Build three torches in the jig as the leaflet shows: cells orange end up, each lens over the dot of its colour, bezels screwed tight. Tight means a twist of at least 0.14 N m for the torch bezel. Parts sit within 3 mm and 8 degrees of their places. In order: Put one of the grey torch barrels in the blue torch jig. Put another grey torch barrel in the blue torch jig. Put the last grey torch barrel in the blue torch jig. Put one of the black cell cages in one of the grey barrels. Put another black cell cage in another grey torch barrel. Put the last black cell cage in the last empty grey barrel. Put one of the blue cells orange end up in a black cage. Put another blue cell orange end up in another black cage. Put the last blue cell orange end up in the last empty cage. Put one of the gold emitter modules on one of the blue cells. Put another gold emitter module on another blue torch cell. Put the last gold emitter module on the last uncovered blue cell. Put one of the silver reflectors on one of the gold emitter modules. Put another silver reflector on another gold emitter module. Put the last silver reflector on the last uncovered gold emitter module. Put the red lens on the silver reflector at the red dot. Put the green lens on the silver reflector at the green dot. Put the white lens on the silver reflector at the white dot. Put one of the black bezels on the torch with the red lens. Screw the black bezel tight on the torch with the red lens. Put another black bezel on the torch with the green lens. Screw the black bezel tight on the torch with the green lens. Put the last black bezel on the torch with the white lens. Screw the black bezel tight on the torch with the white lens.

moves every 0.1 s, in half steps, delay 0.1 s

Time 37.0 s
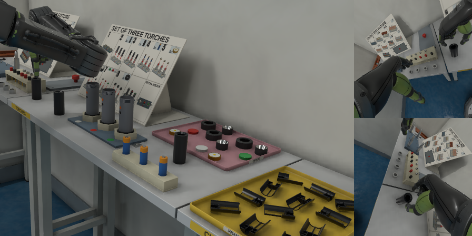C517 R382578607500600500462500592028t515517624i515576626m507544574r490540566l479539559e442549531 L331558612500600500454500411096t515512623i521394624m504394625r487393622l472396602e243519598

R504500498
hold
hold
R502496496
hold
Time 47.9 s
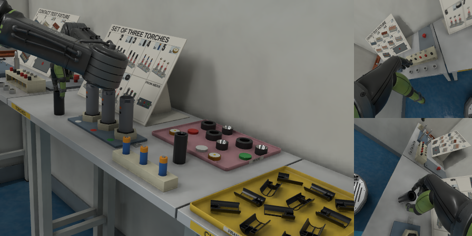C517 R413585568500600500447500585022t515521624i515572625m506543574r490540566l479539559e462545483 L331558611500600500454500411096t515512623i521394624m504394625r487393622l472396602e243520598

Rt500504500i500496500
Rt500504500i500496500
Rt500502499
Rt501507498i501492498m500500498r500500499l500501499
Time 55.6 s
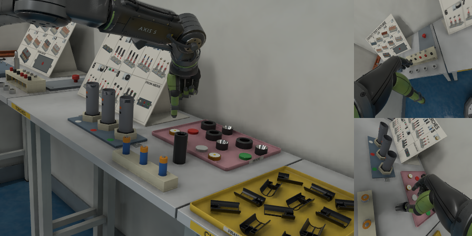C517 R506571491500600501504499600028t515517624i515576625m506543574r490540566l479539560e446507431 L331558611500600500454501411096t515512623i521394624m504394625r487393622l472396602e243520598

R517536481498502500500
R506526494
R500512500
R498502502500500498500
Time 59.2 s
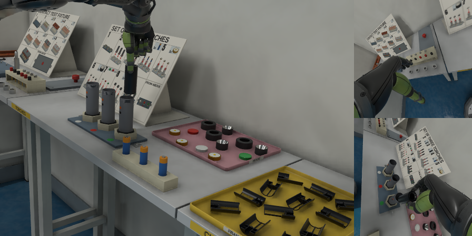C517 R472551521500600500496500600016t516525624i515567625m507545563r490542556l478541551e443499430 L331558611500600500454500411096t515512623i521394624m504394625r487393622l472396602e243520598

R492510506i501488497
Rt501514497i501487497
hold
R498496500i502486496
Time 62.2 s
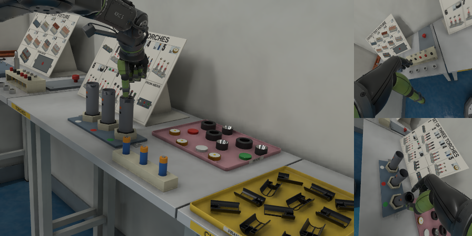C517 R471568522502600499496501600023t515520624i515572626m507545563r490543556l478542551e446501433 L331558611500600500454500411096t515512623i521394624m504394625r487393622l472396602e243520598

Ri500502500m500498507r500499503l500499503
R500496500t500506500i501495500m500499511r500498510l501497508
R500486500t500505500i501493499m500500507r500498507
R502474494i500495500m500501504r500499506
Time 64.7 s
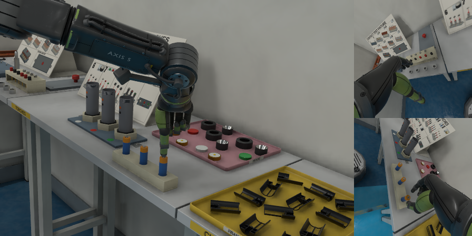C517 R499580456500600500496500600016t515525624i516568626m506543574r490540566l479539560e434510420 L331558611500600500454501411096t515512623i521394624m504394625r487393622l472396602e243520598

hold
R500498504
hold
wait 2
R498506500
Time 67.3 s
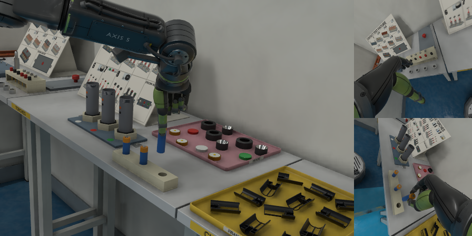C517 R495566465500600500496500600005t515533624i516560626m506544565r490541558l478541552e431505419 L331558611500600500454501411096t515512623i521394624m504394625r487393622l472396602e243520598

R466458578t501512496m500500497r500501498
R462468586t502512496m500501498
R461474590i502489496r500501499
R459476592i502488496r499502499e509480512
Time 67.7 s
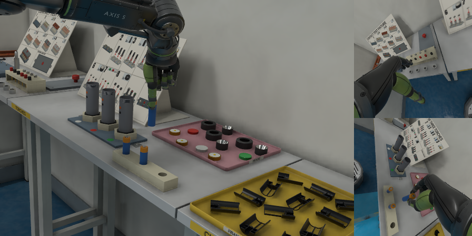C517 R488560481500600500496500600005t515533624i516561625m506545563r490542556l478541551e431501419 L331558611500600500454501411096t515512623i521394624m504394625r487393622l472396602e243520598

R459476592t501512496
R459476592
R459478590
R459480590
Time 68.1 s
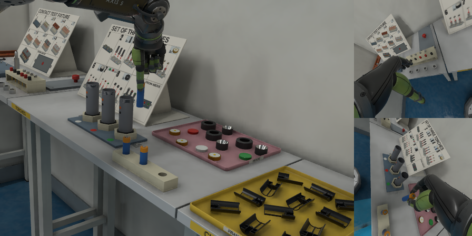C517 R480555502500600499496501600005t515533624i516561625m506545563r489543556l478541551e435497423 L331558611500600501454501411096t515512623i521394624m504394625r487393622l472396602e243519598

R461482588
R464490580
R471500568
R480508543
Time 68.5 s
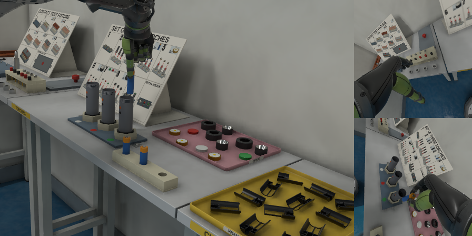C517 R473554519500600499496501600005t515533624i516561625m506545563r489543556l478541551e442497430 L331558611500600500454501411096t515512623i521394624m504394625r487393622l472396602e243519598

R489514521
R494508508502500500500
hold
hold
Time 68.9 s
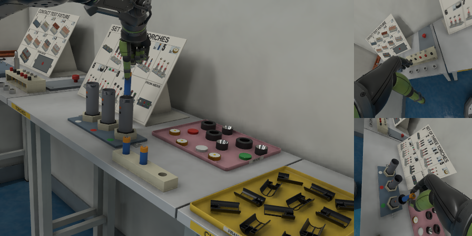C517 R471556522500600500496500600005t515533624i516561625m506545563r489543556l478541551e444498431 L331558611500600500454501411096t515512623i521394624m504394625r487393622l472396602e243519598

hold
R498508500t501511497
R496520500500500498500t501510497i502489497
R496530500502500496500i502490497
R496534500502500496500t500509497i501491497
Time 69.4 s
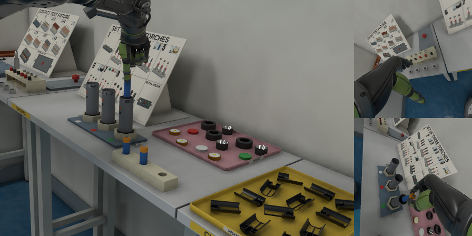C517 R471560522501600501496499600005t515533624i516561626m506545563r489543556l478541551e444498431 L331558611500600500454500411096t515512623i521394624m504394625r487393622l472396602e243519598

R498530500t501509498
R498524500
R498518500t501508498i501491498
R498514500t501507498i501494498
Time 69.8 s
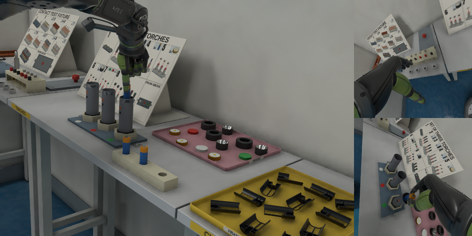C517 R471566522502600501496499600005t515533624i516561625m506545563r489543556l478541551e444499432 L331558611500600500454500411096t515512623i521394624m504394625r487393622l472396602e243519598

R498508500t500502499i500498499
Rt500499500i500501500
Rt500497500i500503500
Rt500496500i500504500
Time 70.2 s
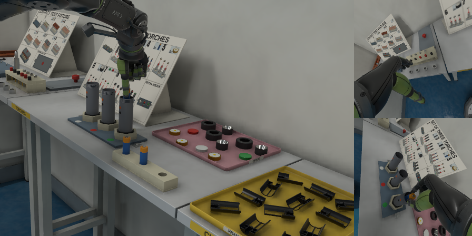C517 R471568522502600501496499600008t515531624i515563626m506545563r489543556l478541551e445499432 L331558611500600500454500411096t515512623i521394624m504394625r487393622l472396602e243519598

hold
Rm500498503r500498504l500499502
Rm500499504r500499503l501498505
Rt500497500i500503500m500499508r500498507l500499504
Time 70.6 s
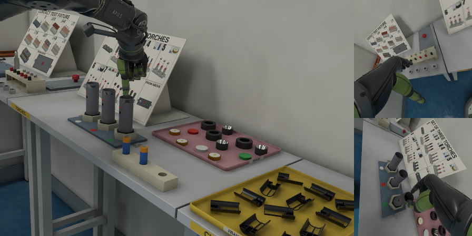C517 R471567522502600501496499600012t515528624i515566625m506543565r490542558l478540553e445499432 L331558611500600500454500411096t515512623i521394624m504394625r487393622l472396602e243519598

R500486500r500500504
R500474494m500500503r500499503l500500502
R507474476500498500500m500500502r500500502
R514480455500496500500m500500502r500500502l501500502
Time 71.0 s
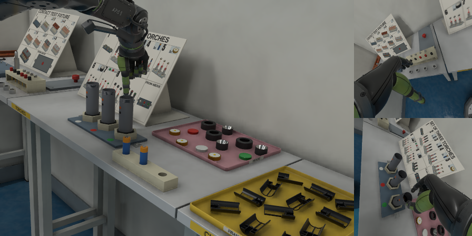C517 R471564521502600501496499600016t515525624i515569625m506543571r490541563l478540556e443498430 L331558611500600500454500411096t515512623i521394624m504394625r487393622l472396602e243519598

R521494435500492500500r500500502
R526506419500488500500m500500502r500500502l501500502
R530516412498486500500
R529522410498484502500r500499501
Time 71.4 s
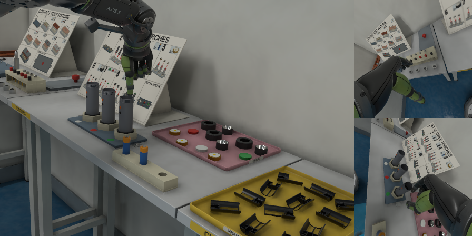C517 R476564505502600501489499599016t515525624i515569625m506543573r490541565l479540559e436499424 L331558611500600500454501411096t515512623i521394624m504394625r487393622l472396602e243520598

R529524410498484502500m500501501l500499501
R529524410498486502500
R528526412498486500500
R528530416498486500500
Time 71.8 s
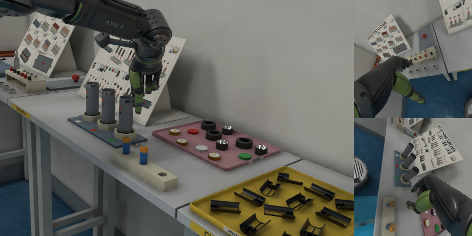C517 R483570485500600501478499598016t515525624i515569625m506544574r490540566l478539560e433503420 L331558611500600500454501411096t515512623i521394624m504394625r487393622l472396602e243520598

R522532429498488500500
R517532445498492500500
R510528465
R505522486
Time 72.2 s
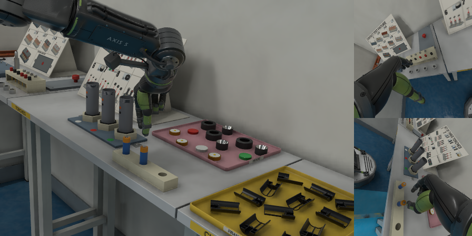C517 R487577470500600501471499596016t515525624i515569625m506544574r490540566l478539560e434506420 L331558611500600500454501411096t515512623i521394624m504394625r487393622l472396602e243520598

R500512496
hold
hold
hold
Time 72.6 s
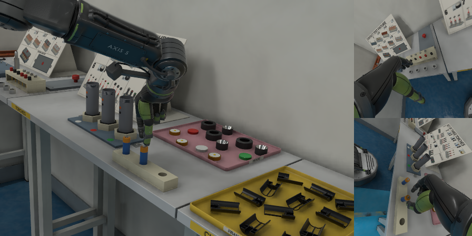C517 R487580469500600500471500596016t515525624i515569625m506544574r490540566l478539560e434507420 L331558611500600500454501411096t515512623i521394624m504394625r487393622l472396602e243520598

R500506502
R500516504
R500524504
R500526502
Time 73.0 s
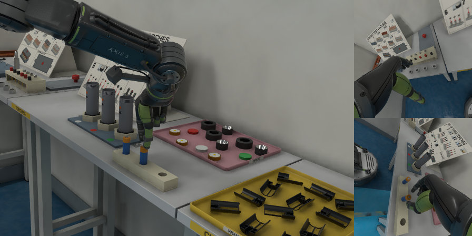C517 R488583469500600500471500596016t515525624i515569625m506544574r490540566l478539560e435508421 L331558611500600500454501411096t515512623i521394624m504394625r487393622l472396602e243519598

R500522502
R498514502t500505500i500494500e510500507
R498508502t501501500i500498500
Rt500506499i500494499m500500499r500500499l501500499
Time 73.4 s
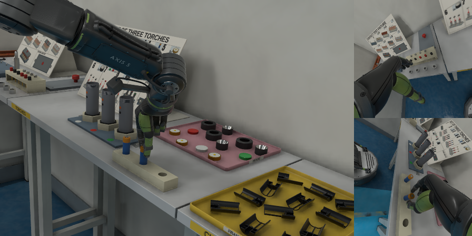C517 R488588469500600500471500596012t515528624i516566625m506544574r490540566l478539560e437508422 L331558611500600500454501411096t515512623i521394624m504394625r487393622l472396602e243520598

Rt500504500i500495500m500499500r501500500l501500500
R498498500t500503500i500496500m500500501
Rt500502501i500497501m500500501r500500501
Rt500499500i500499500
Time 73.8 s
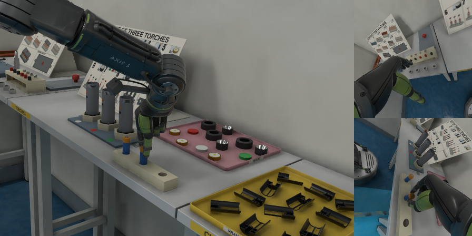C517 R488588469500600500471500596007t515531624i516562626m506544575r491540566l479539560e437508422 L331558611500600500454501411096t515512623i521394624m504394625r487393622l472396602e243520598

R498492502t500504499i500495498m500500499r499500499l500500499
R498482502t501509497i502490496m500500497r500500497l500500498
R498464502t501513496i502488496l501500497
R498446504i502490497m500500497r500500497
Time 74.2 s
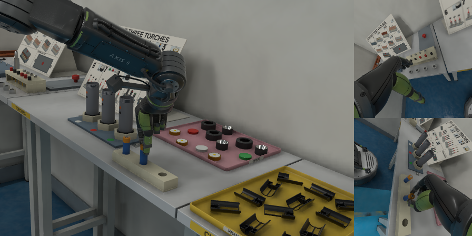C517 R488584469500600500471500596005t515532624i516560625m506544572r490540564l479539558e435507421 L331558611500600500454501411096t515512623i521394624m504394625r487393622l472396602e243520598

R493432512i501490497m500500497r500500497l501501497
R487424525m500500497r500500497
R480428545i501489496m500500497r500500497l500500498
R471438562m500500497r500500497l500500498
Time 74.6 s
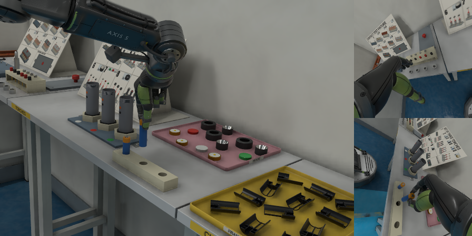C517 R485567476501600500471500596005t515532624i516560625m507544568r490540560l479539555e432503420 L331558611500600501454501411096t515512623i521394624m504394625r487393622l472396602e243520598

R464448578
R459456588m500500497r500501498l500501498
R455464592
R455470594m500500497r500501498l500501498e521488521
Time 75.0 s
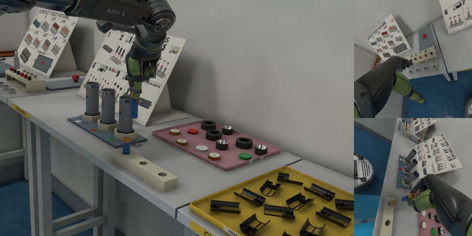C517 R476558496501600500471501596005t515532624i516560625m507544565r490541558l479540552e434500422 L331558611500600500454501411096t515512623i521394624m504394625r487393622l472396602e243520598

R455470596
R455470596
R455470594m500501499r499501499l500501499
R455472594502500502500
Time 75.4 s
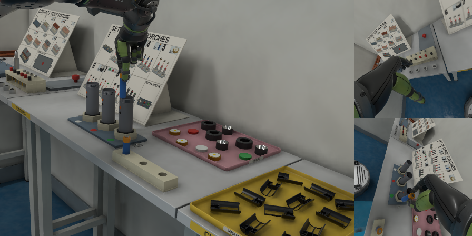C517 R468553514501600499471501596005t515532624i516560625m507544564r490541556l478541551e441500428 L331558611500600500454501411096t515512623i521394624m504394625r487393622l472396602e243520598

R455476594
R457484592t502511497r500502500
R462502578
R469518560
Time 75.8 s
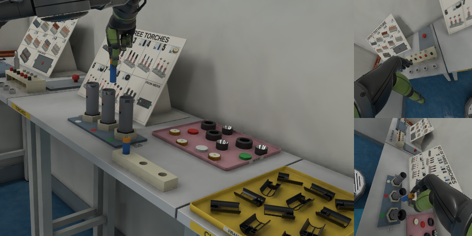C517 R459550534500600500471500596006t515532624i516560625m507545563r490543556l478542551e452507440 L331558611500600500454500411096t515512623i521394624m504394625r487393622l472396602e243520598

R482526535
R491526514
R496514502
hold
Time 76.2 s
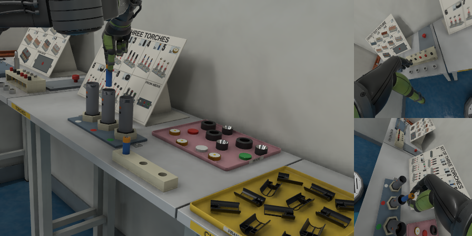C517 R457556539500600500471500596006t515532624i516560625m507545563r490543556l478542551e455511443 L331558611500600500454500411096t515512623i521394624m504394625r487393622l472396602e243520598

hold
hold
R498508502
R498520502t501509497i502491497
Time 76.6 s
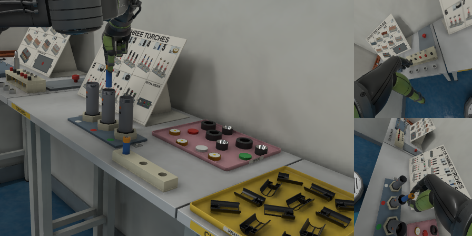C517 R457557539500600500471500596006t515532624i516560625m507545563r490543556l478542551e455511443 L331558611500600500454500411096t515512623i521394624m504394625r487393622l472396602e243520598

R498530500502498500500i501492498
R498534500t500508498
R498530500i501493498
R498524500
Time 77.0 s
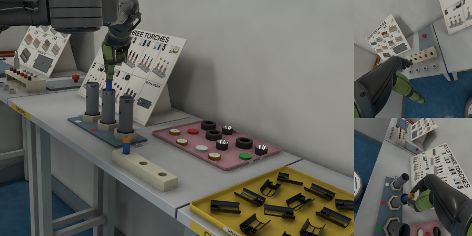C517 R457564539500600501470499595006t515532624i516560625m507545563r490543556l478542550e455511443 L331558611500600500454500411096t515512623i521394624m504394625r487393622l472396602e243520598

R500518500t501507498
R498514500t501505499i501494499
R498508500t500502500i500498500
Rt500499500i500501500
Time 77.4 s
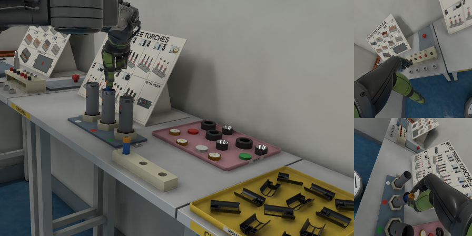C517 R457567540500600501470499595007t515531624i516561626m507545563r490543556l478542550e455511444 L331558611500600500454500411096t515512623i521394624m504394625r487393622l472396602e243520598

R500500498t500497500i500503500
Rt500497500
Ri499502500
Ri499503500m500501503r500500503l500499501
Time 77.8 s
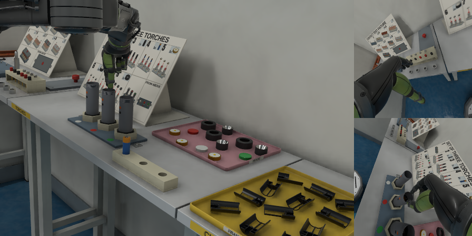C517 R457568539500600501470499595011t515529624i516564626m507545563r490543556l478542550e455511444 L331558611500600500454500411096t515512623i521394624m504394625r487393622l472396602e243520598

Rm500500505r500498506l500498505
Rt500499500m500499505r500499504l500498504
Rm499498507r500498506l501499506
R498498498r500498504
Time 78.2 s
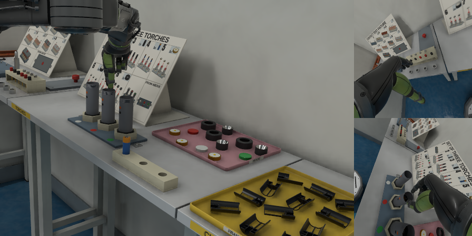C517 R457568539500600501470499595012t515528624i515566626m506543570r490541563l478539556e455511444 L331558611500600500454500411096t515512623i521394624m504394625r487393622l472396602e243520598

Rm500500505l501500504
Rr500500502
R498498500
hold
R498490500t500498500i500502499
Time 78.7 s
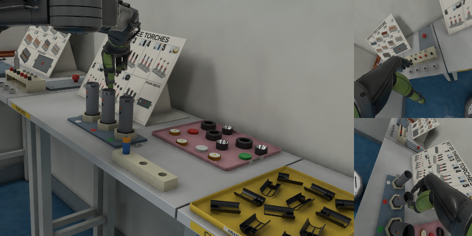C517 R457568539500600501470499595013t515528624i515566626m507544574r490540566l479539559e455511443 L331558611500600500454500411096t515512623i521394624m504394625r487393622l472396602e243520598

R498478500
R501468490i500502500
R507460476
R514466457
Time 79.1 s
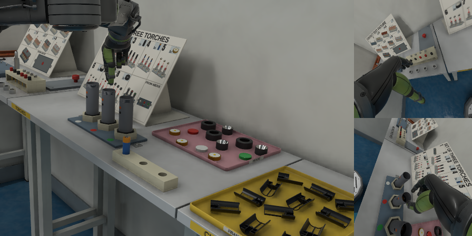C517 R458561536500600501470499595016t515526624i515569625m507544574r490540566l479539559e453508441 L331558611500600500454500411096t515512623i521394624m504394625r487393622l472396602e243520598

R523482435500498500500
R528496418500496500500
R530508412498496500500
R531516410498496500500
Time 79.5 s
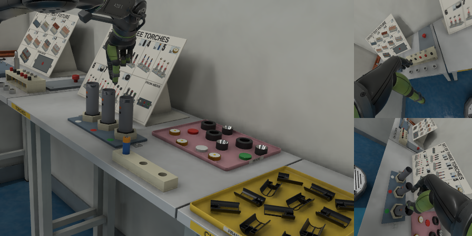C517 R463560520500600501468499595016t515526624i515569626m507544574r490540566l479539559e444499431 L331558611500600500454500411096t515512623i521394624m504394625r487393622l472396602e243520598

R533520410498496500500
R531522412498494500500
R531524412
R530528414498496498500
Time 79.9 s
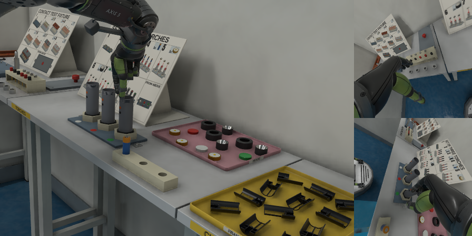C517 R470565500500600501465499594016t515526624i515569626m507544574r490540566l479539559e436498424 L331558611500600500454500411096t515512623i521394624m504394625r487393622l472396602e243520598

R528534416498494498500
R524540429
R519546447498498500500
R512542467498498500500
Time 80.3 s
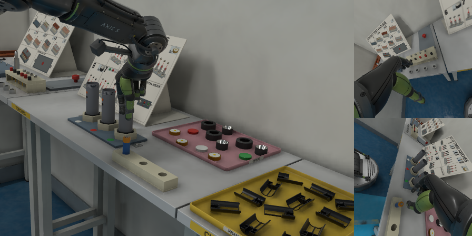C517 R475575484500600501462500593016t515526624i515569626m507544574r490540566l479539559e433500421 L331558611500600500454501411096t515512623i521394624m504394625r487393622l472396602e243520598

R503532486
R500520498
hold
hold
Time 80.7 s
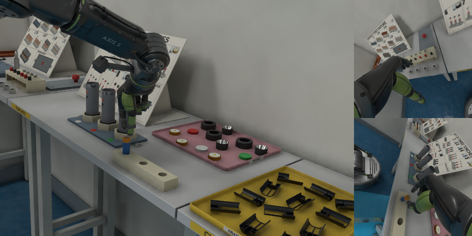C517 R476580482500600500462500592016t515526624i515569626m507544574r490540566l479539559e434502422 L331558611500600500454501411096t515512623i521394624m504394625r487393622l472396602e243520598

R498498500
R498498500
R498502502
R498510502
R498520502
R500526502
